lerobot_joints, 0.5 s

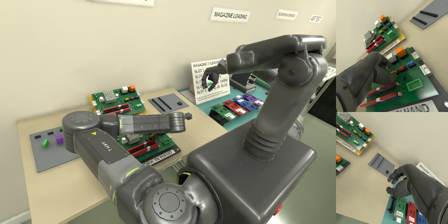R joints 123 78 -92 122 84 -83 44, 412 -330 251, 0 0 -100, 100 0 0, 15, tips 15 32 125, 24 61 126, 6 62 125, -10 41 66, -22 39 59. L joints 87 13 -97 119 40 -101 108, 410 -26 56, 12 1 -99, -99 -7 -12, 1, tips 15 -37 124, 16 -61 125, 7 -45 64, -10 -43 57, -22 -41 51. Torso joints 271. Camera -52 347 638, 58 -56 -59, -59 -79 16
{"right_j1.pos": 122.6, "right_j2.pos": 78.1, "right_j3.pos": -91.6, "right_j4.pos": 122.4, "right_j5.pos": 83.8, "right_j6.pos": -83.3, "right_j7.pos": 44.4, "right_grip.pos": 15, "right_thumb_x.pos": 15.2, "right_thumb_y.pos": 31.9, "right_thumb_z.pos": 124.7, "right_index_x.pos": 23.6, "right_index_y.pos": 61.2, "right_index_z.pos": 125.7, "right_middle_x.pos": 6.3, "right_middle_y.pos": 61.6, "right_middle_z.pos": 125.1, "right_ring_x.pos": -10.1, "right_ring_y.pos": 40.6, "right_ring_z.pos": 65.5, "right_little_x.pos": -21.6, "right_little_y.pos": 39.4, "right_little_z.pos": 59.4, "left_j1.pos": 87.4, "left_j2.pos": 12.8, "left_j3.pos": -96.9, "left_j4.pos": 118.8, "left_j5.pos": 39.6, "left_j6.pos": -100.8, "left_j7.pos": 108.1, "left_grip.pos": 1, "left_thumb_x.pos": 14.8, "left_thumb_y.pos": -36.9, "left_thumb_z.pos": 123.6, "left_index_x.pos": 16.4, "left_index_y.pos": -60.6, "left_index_z.pos": 125.4, "left_middle_x.pos": 6.8, "left_middle_y.pos": -44.5, "left_middle_z.pos": 64.2, "left_ring_x.pos": -9.7, "left_ring_y.pos": -42.6, "left_ring_z.pos": 56.5, "left_little_x.pos": -22.4, "left_little_y.pos": -41.0, "left_little_z.pos": 51.0, "t1.pos": 270.7}

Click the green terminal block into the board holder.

{"right_j1.pos": 122.7, "right_j2.pos": 78.1, "right_j3.pos": -91.6, "right_j4.pos": 122.4, "right_j5.pos": 83.8, "right_j6.pos": -83.4, "right_j7.pos": 44.5, "right_grip.pos": 15, "right_thumb_x.pos": 15.2, "right_thumb_y.pos": 31.3, "right_thumb_z.pos": 124.7, "right_index_x.pos": 24.3, "right_index_y.pos": 61.0, "right_index_z.pos": 125.7, "right_middle_x.pos": 6.3, "right_middle_y.pos": 61.8, "right_middle_z.pos": 125.1, "right_ring_x.pos": -10.1, "right_ring_y.pos": 40.6, "right_ring_z.pos": 65.1, "right_little_x.pos": -21.1, "right_little_y.pos": 39.0, "right_little_z.pos": 59.5, "left_j1.pos": 90.7, "left_j2.pos": 15.3, "left_j3.pos": -92.1, "left_j4.pos": 120.3, "left_j5.pos": 44.5, "left_j6.pos": -103.2, "left_j7.pos": 105.9, "left_grip.pos": 11, "left_thumb_x.pos": 14.7, "left_thumb_y.pos": -29.1, "left_thumb_z.pos": 124.4, "left_index_x.pos": 15.1, "left_index_y.pos": -65.4, "left_index_z.pos": 125.3, "left_middle_x.pos": 6.6, "left_middle_y.pos": -43.3, "left_middle_z.pos": 73.2, "left_ring_x.pos": -9.7, "left_ring_y.pos": -39.4, "left_ring_z.pos": 64.8, "left_little_x.pos": -21.0, "left_little_y.pos": -39.3, "left_little_z.pos": 58.2, "t1.pos": 270.6}
